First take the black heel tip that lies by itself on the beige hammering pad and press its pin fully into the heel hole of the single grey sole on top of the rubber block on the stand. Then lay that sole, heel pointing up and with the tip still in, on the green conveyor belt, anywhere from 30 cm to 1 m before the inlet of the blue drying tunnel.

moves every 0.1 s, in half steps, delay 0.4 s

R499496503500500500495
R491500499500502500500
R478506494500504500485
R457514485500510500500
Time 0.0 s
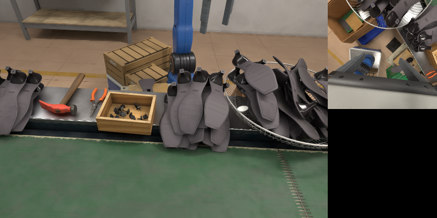C541 R547582467500600500427500432128

R435520478498514501488
R419526474498516501500
R409530472500518500487
R406532469501520502500
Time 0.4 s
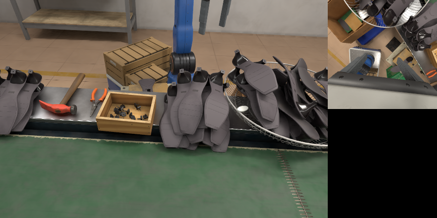C541 R544584466500600500425500434113

R405532467499522503488
R405532467499520503500
R405534467499520503487
R405534467499520503500
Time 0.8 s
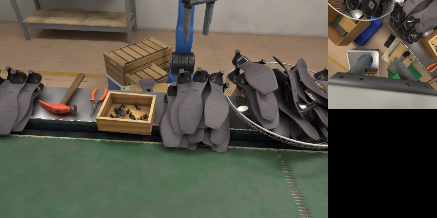C541 R524591459501600501416501445088

R403534468499520503488
R403532468499520503500
R403532468499522503486
R405534467500522504500
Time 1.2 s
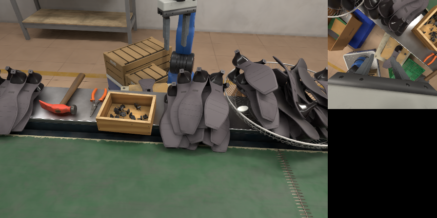C541 R507598453501600500410501457063

R409540467500522504492
R419554470499520503500
R430568476499516503500
R448578482499510503500
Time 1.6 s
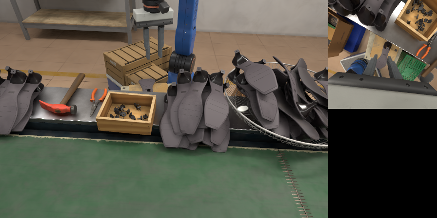C541 R487605446501600500404501471037

R466578490
R483568496
R494548500
R499526503
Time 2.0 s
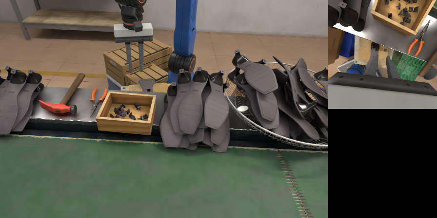C541 R470618440501600500401501484029

R501508502500500500500
hold
hold
hold
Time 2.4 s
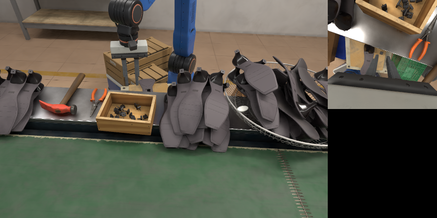C541 R467632439500600500401500484029

hold
hold
R500494504
R500492504
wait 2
R501496502
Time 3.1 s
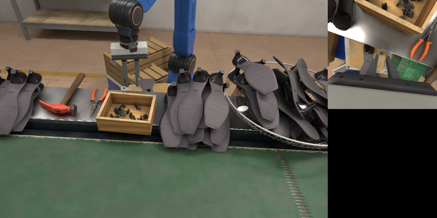C541 R467632439500600500401500484029

hold
R501498502500504500500
R501506502500508500500
R503516501500512500500
R504526500500518500500
R504530500500522500500
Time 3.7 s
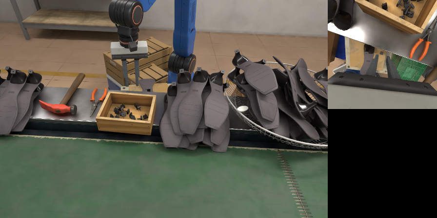C541 R467632439500600500401500484029

R503532503500520500500
R503534501498514501500
R501538502
R499534503
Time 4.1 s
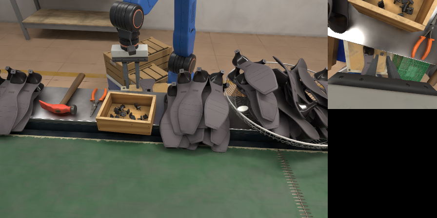C541 R468637439500600500400500495029

R499524503
R501512504
R501502502
hold
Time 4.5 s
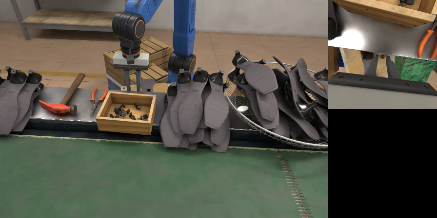C541 R468645438500600500400500504029

R499496503500500500471
hold
R501496502
hold
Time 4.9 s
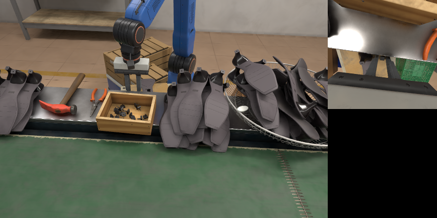C541 R468648439500600500400500504029

hold
hold
hold
hold
R503482501496498500500
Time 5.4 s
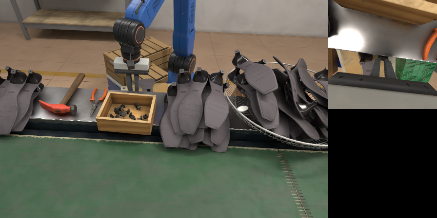C541 R468648439500600500400500504014

R504466500493496499500
R507446501489492500500
R513436501485488500500
R526436507482486499500
R539448510482486499500
R552468512482486499500
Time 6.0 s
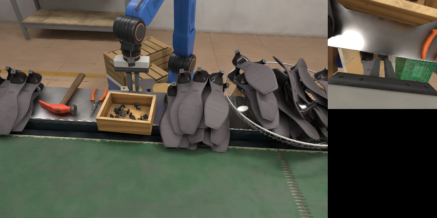C541 R469644438500600497400500502014

R557488514484488498500
R546504512488492498500
R526510507495494498500
R512506502
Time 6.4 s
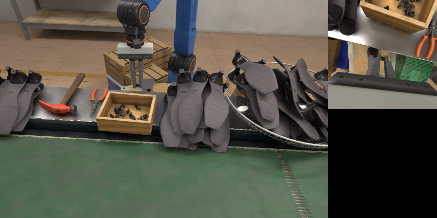C541 R475632439501599484400500492014

R503500503
R501496504498500501500
hold
hold
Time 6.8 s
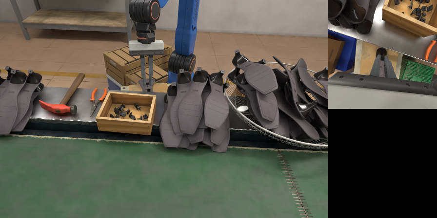C541 R483634441503597478401500486014

hold
hold
hold
R498496501
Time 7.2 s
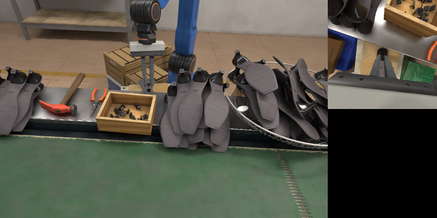C541 R484634441503597478401500486014

hold
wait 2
R501500502
R500504500
R500506500
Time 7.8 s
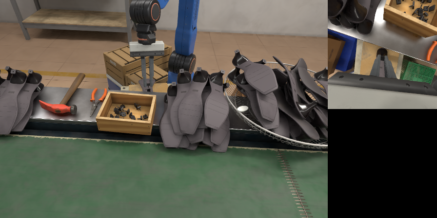C541 R483634441503597478401500486014

R500502500
R501500497
R501500493
R501504493
R501504493
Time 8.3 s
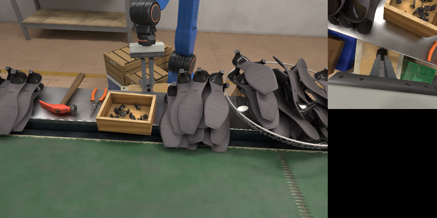C541 R483635440503597478401500486014

R501504497
R502504499
hold
hold
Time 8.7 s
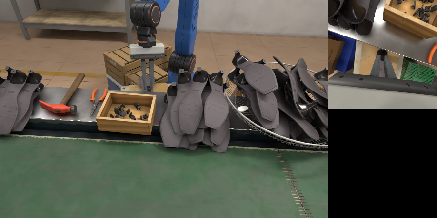C541 R484636439503597477401500486014

hold
hold
hold
R501504502
R503502503
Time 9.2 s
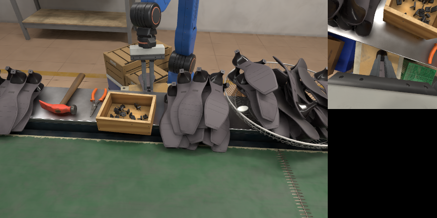C541 R484637438503597478401500486014

R504502505
R505504507
R506504509
hold
R503508501
R502512499
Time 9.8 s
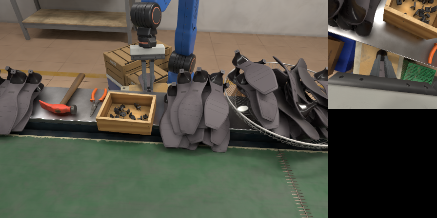C541 R484637439503597477401499486014

R501514497
R500518496
hold
hold
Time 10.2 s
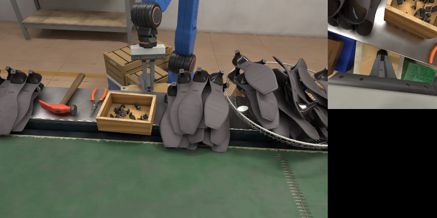C541 R484637439503597477401499486014

R498506501
R499498503
R498490505
R498484505
R500484504
hold
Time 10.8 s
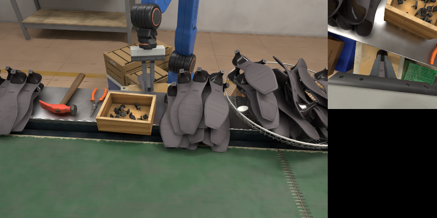C541 R484638438504597477401500486014

hold
hold
hold
hold
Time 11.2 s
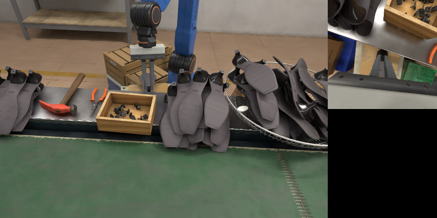C541 R484636439503597477401500486014

hold
R499500503
R499504503500500500514
R501504502500500500513
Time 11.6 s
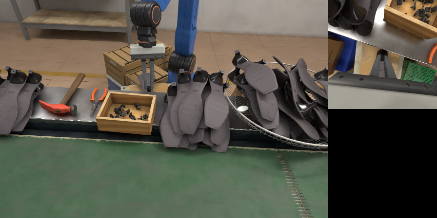C541 R484636439503597477401500486014

hold
hold
hold
R499496503
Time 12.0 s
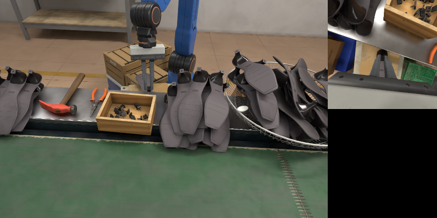C541 R484637439503597477401500486014

hold
R500502504
R500508506
R500510506
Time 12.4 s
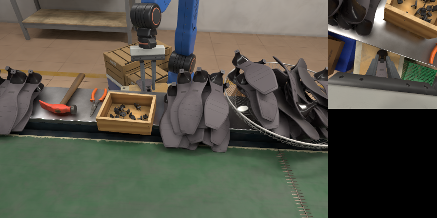C541 R484637439503597477401500486028

R500508504
R500504504
hold
hold
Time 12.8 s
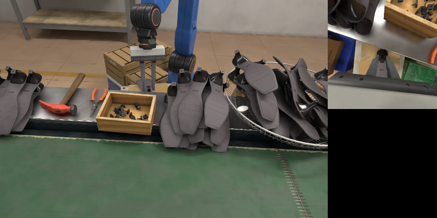C541 R484639439503597477401500486027

hold
hold
R501496502500500500473
hold
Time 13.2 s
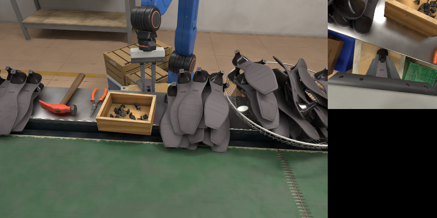C541 R484640440503597477401500486027

hold
hold
hold
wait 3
R496482512
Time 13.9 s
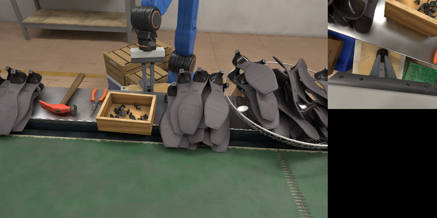C541 R484640440503597477401500486014

R496466523
R497440529504496500500
R498420527510492503500
R497402519515488505500
R497392508519486503500
R493390492521484504500
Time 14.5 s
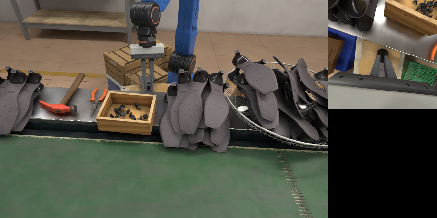C541 R483634443503598478401500485014

R486398475521480504500
R478420451514472503500
R469446428507468501500
R464470411502466499500
